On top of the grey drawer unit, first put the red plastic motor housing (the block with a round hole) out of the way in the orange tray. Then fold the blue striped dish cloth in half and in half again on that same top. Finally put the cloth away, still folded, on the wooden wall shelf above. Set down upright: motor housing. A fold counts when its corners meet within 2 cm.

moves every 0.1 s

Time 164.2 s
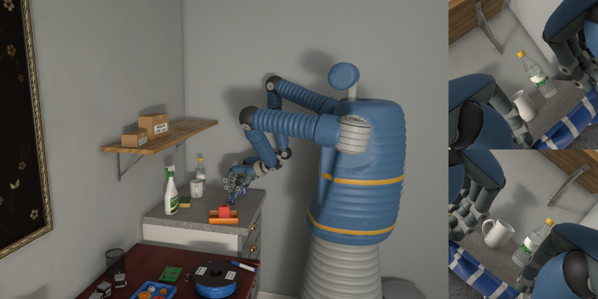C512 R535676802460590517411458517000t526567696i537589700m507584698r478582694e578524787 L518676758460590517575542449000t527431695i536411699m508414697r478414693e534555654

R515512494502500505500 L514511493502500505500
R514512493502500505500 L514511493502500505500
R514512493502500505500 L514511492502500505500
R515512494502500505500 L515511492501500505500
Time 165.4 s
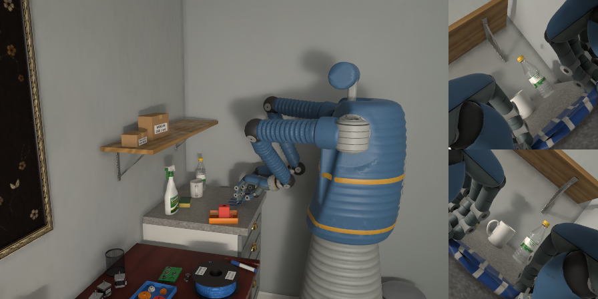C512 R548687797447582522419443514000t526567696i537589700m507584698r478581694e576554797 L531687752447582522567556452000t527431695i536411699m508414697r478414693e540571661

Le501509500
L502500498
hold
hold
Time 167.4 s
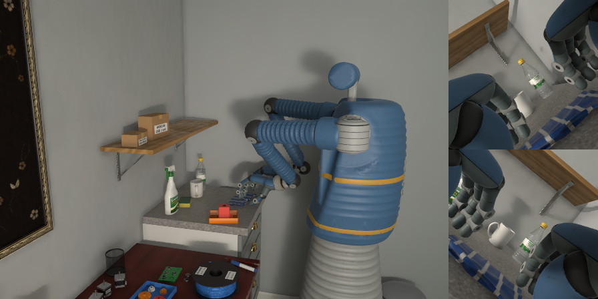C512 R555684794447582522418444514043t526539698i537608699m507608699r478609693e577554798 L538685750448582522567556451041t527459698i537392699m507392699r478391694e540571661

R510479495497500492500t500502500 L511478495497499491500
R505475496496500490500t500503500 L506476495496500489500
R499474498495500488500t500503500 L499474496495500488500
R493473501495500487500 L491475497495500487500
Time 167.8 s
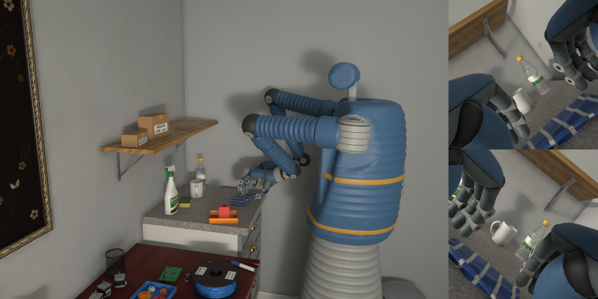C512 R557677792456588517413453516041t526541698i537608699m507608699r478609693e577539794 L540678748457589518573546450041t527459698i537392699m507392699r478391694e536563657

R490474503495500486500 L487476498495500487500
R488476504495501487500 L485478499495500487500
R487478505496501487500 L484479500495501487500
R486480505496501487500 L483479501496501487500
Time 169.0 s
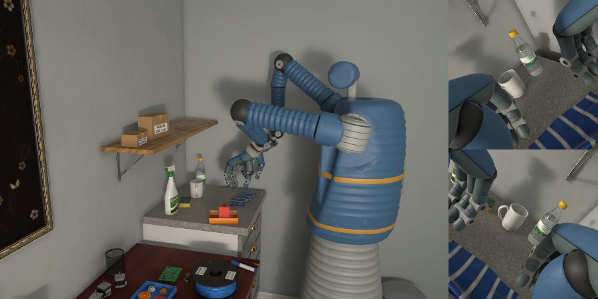C512 R544663798498600501402498521041t526542698i537608699m507608699r478609694e588492771 L526662749498600500584501445041t527459698i537392699m507392699r478391694e524546635

L497497499
hold
R501498499500500501500
hold
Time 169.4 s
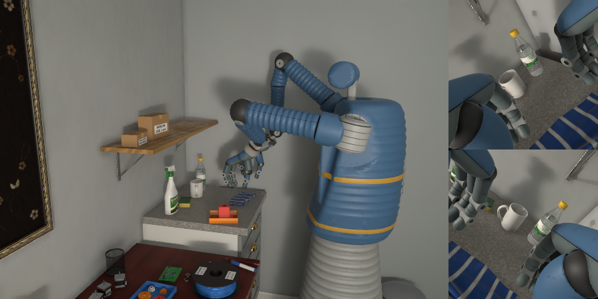C512 R544662798498600501402498521041t526542698i537608699m507608699r478609694e588491770 L525662749499600501584501445041t527459698i537392699m507392699r478391694e524546634

hold
hold
R500498498500498500500t500495500i500504501m500505501r500504500 L500497494500501500500
R499498497500495500500t500490500i500510501m500510501r500510500 L499495490500502500500
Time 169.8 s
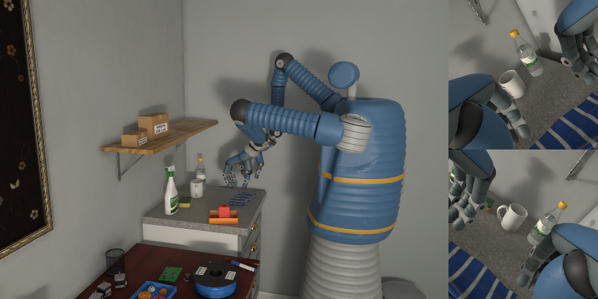C512 R543663798498600501402498521043t526541698i537609699m507609699r478610694e589491771 L525662749499600501584501445041t527459698i537392699m507392699r478391694e524546634

R498498496500492500500i500509500m500509500 L497493484500504500500
R497498495500489500500 L496491480500506500500e492497479
R496499493500486500500 L495489475500508500500e490495472
R495499492500484500500 L494488471500508500500e490493468
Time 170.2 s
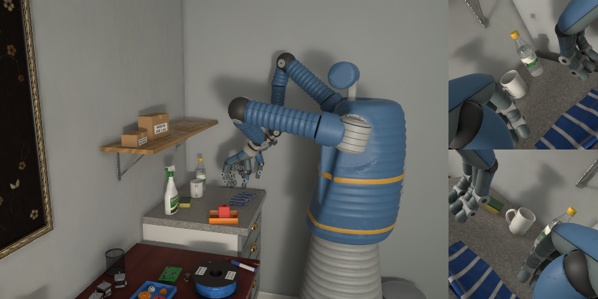C512 R542663797498600501400498509060t526532698i537618700m507618699r478619694e592492775 L523660743498600501580502440041t527459698i537392699m507392699r478391694e521543627

R494499492500483500500 L494487468499509500500e490490466
R494500492500483500500 L495487467499509500500
R494501492500483500500 L495487467499509500500
R495502492500483501500 L495488467499509499500
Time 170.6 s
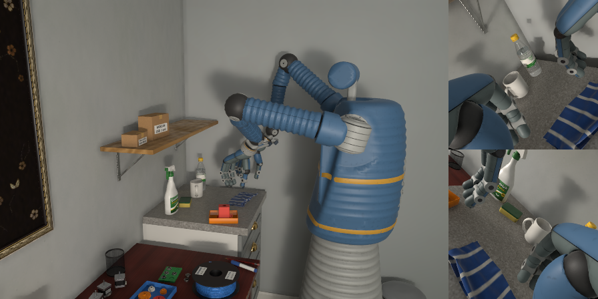C512 R540663794499600501401499488060t526532698i537618700m507618699r478619694e597493783 L521656733497600501573503432041t527459698i537392699m507392699r478391694e518538614

R495502492500483501500 L495489467499509499500
R494502491499484501500 L495488467499509499500
R494502491499484500500 L495486467499509500500e498490464
R494503491500484500500 L495486467499509500500e499490465
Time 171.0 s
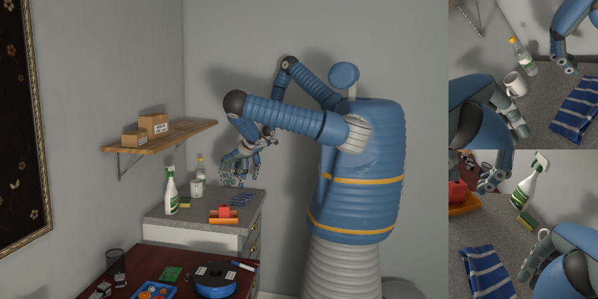C512 R537665792499600500405499468060t526532698i537618700m507618699r478619694e600496789 L519652722498600501565503424041t527459698i537392699m507392699r478391694e516534601

R495503491500483500500 L495487469498508500500e500490468
R495503491500483501500 L495488472498507499500
R495504491499483501500 L497492478499505499500
R496506491499483500500 L497494485499504499500
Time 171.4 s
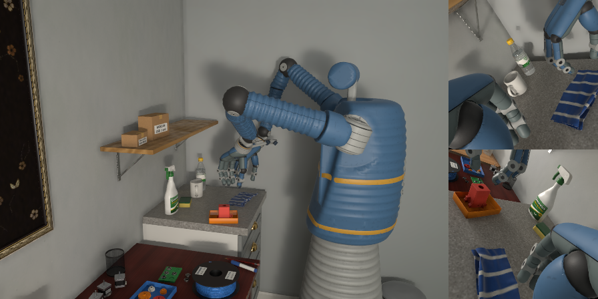C512 R535666789499600500414499449060t526532698i537618700m507618699r478619694e597499790 L517648713498600501558502418041t527459698i537392699m507392699r478391694e517531589

R495507490500483500500 L499496491
R494508490500483500500
R494508489500484500500
R495509489500484500500
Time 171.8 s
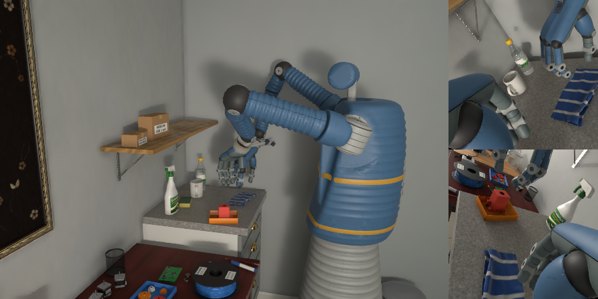C512 R534669786499600499425499434060t526532698i537618700m507618699r478619694e589504786 L516648711498600500556501417041t527459698i537392699m507392699r478391694e517529587

R495510489500483500500 L502499498
R494510489501483500500
R494511489500483500500
R494511489500483500500
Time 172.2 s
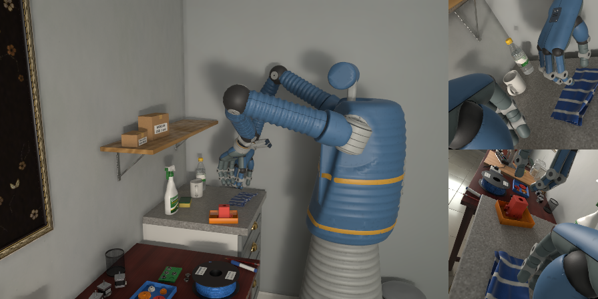C512 R531673782500600499442499419060t526532698i537618700m507618699r478619694e582509782 L516648710498600500556501417041t527459698i537392699m507392699r478391694e517529587

R494512489500483500500
R494513490500484500500
R495512490501485501500
R495511491501487501500
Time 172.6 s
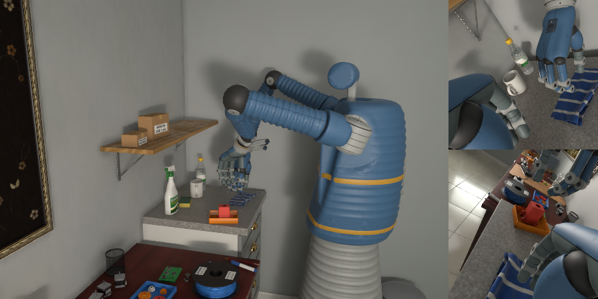C512 R529678779500600499459499409060t526532698i537618700m507618699r478619694e575516779 L516648711498600500556501417041t527459698i537392699m507392699r478391694e517529587

R496508492500489501500e487520496
R497505494500492500500e490517497
R499502496
hold
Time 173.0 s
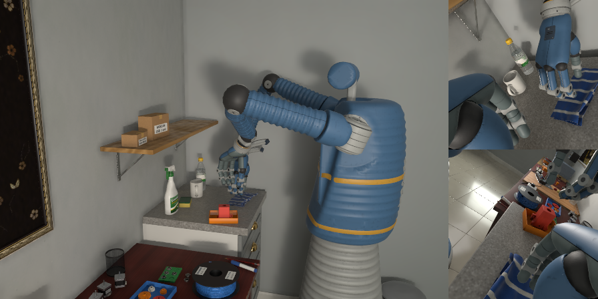C512 R528681777500600499470499405060t526532698i537618700m507618699r478619694e573520777 L516648710498600500556501417041t527459698i537392699m507392699r478391694e517529587

hold
hold
R500500499
R500503499
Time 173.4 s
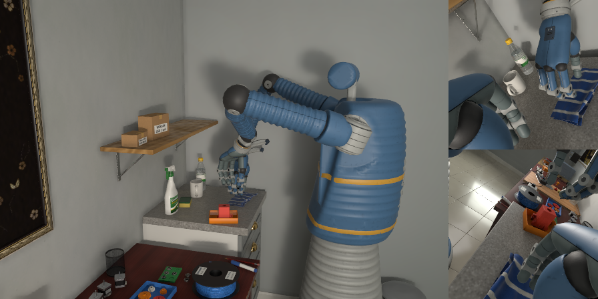C512 R528681777500600499470499405060t526532698i537618700m507618699r478619694e573520778 L516648710498600500556501417041t527459698i537392699m507392699r478391694e517529587

R500507498
R501510498
R502512498
R501512499500501501500
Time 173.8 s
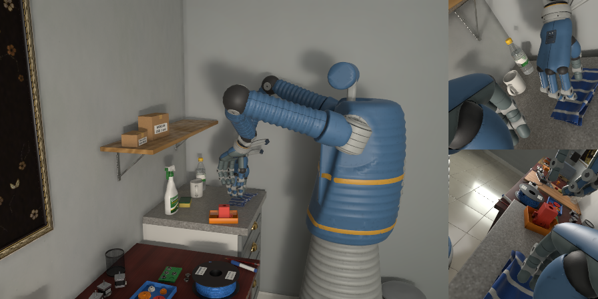C512 R527685777500600499470499405060t526532698i537618700m507618699r478619694e572523778 L516648711498600500556501417041t527459698i537392699m507392699r478391694e517529587

R501510499
R500507499
R501503498
hold
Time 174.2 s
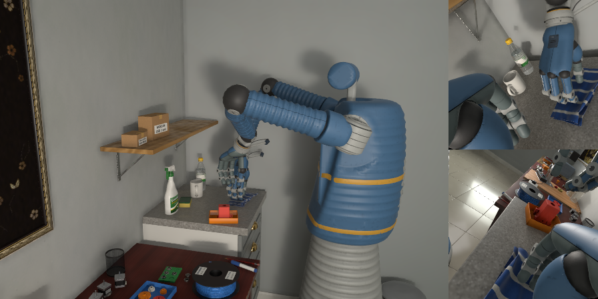C512 R527688777500600499469498405060t526532698i537618700m507618699r478619694e571526779 L516648711498600500556501417041t527459698i537392699m507392699r478391694e517529587

hold
hold
hold
hold
R501500499
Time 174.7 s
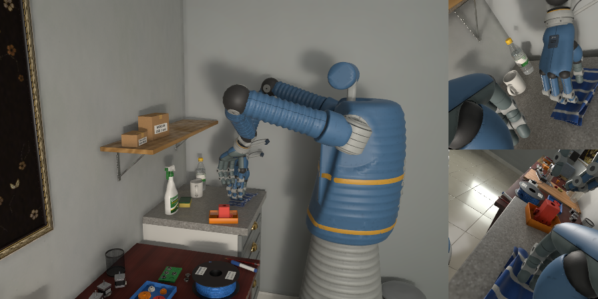C512 R527688777499600499469499405060t526532698i537618700m507618699r478619694e571526779 L516648711498600500556501417041t527459698i537392699m507392699r478391694e517529587

R501501499
R501502499
R501502499
R501502499
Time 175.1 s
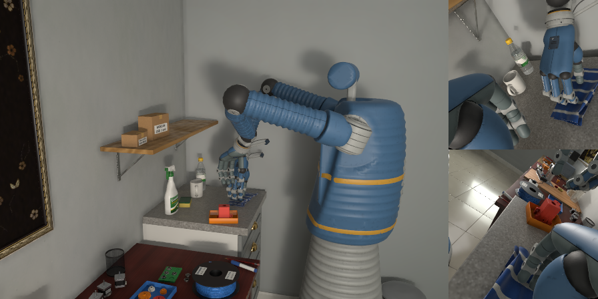C512 R527690777499600499469499405060t526532698i537618700m507618699r478619694e571527779 L516648711498600500556501417041t527459698i537392699m507392699r478391694e517529587

R501502499
R501503499
hold
R501502499
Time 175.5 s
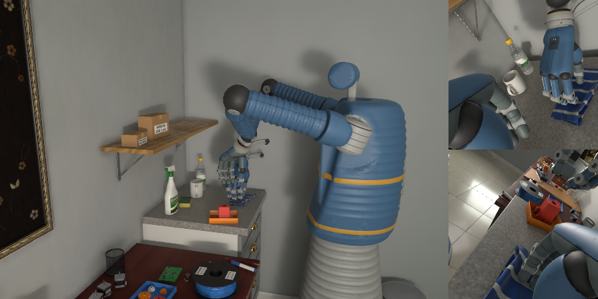C512 R527690777499600499469499405060t526532698i537618699m507618699r478619694e571527779 L516648710498600500556501417041t527459698i537392699m507392699r478391694e517529587

hold
hold
Rt500507499i500493500m500492500r500492500
Rt500507500i500489500m500488500r500488500
Ri500489500
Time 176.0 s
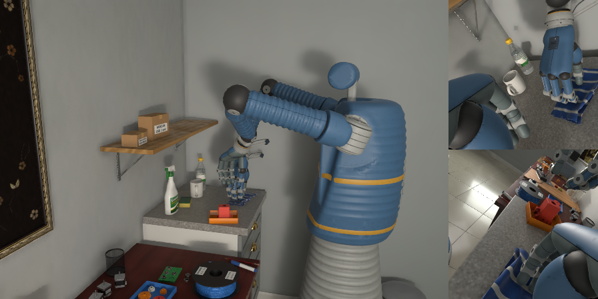C512 R527690777499600499469499405047t526536698i537610699m507609699r478610694e571527779 L516648710498600500556501417041t527459698i537392699m507392699r478391694e517529587

R502501499t500504500i500496500
Rt500504500i500498500
Rt500505500
Rt500505500
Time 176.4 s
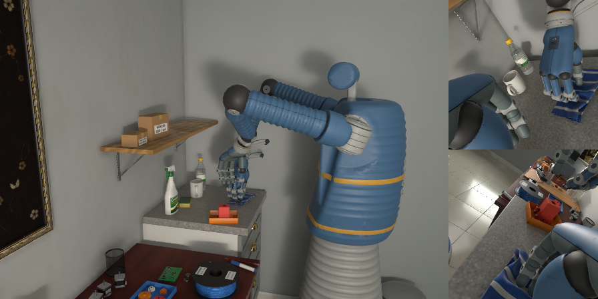C512 R527690777499600499469499405040t526540698i537607699m507606699r478607694e571527779 L516648711498600500556501417041t527459698i537392699m507392699r478391694e517529587

Rt501508498i500496499m500497499r500494500
Rt501515496i500491498m500494499
Rt501514497r500495500
Rt500507499i500496500r500498500
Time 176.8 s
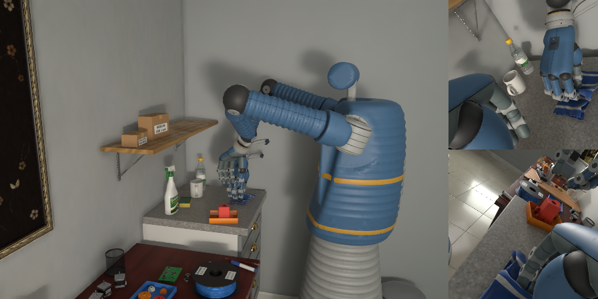C512 R527690777499600499469498405019t527555695i537599698m507600698r478601694e571528779 L516648711498600500556501417041t527459698i537392699m507392699r478391694e517529587

Rt500499501r500497500
Rt500495502i500501501r500497500
Rm500499501r500497500
Rt499496501r500497500
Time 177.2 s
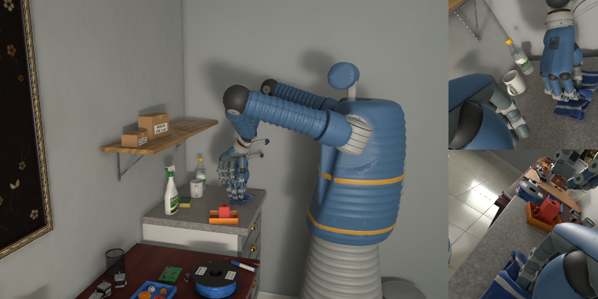C512 R527690777499600498469498405021t527552696i537599698m507600699r478598694e571528780 L516648710498600500556501417041t527459698i537392699m507392699r478391694e517529587

hold
Rt499497501i500501501r500498500
Rt500497501
R502501499t500497501i500502501
R502501500500500500500r500499500
R502502500m500499500
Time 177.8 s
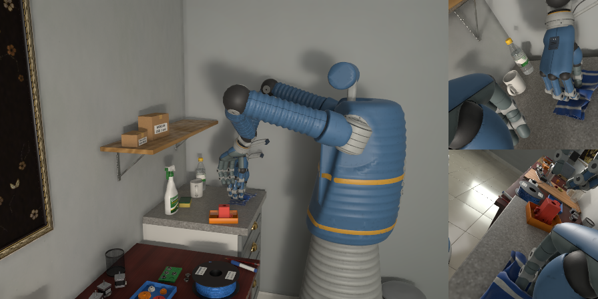C512 R527690777499600498469498405024t527549697i537599699m507599699r478595694e571527779 L516648710498600500556501417041t527459698i537392699m507392699r478391694e517529587

hold
hold
R502501499i500501501
hold
hold
Ri500501500r500499500
R502502499500500500500m500499500
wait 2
Rt500505499i500498500m500498500
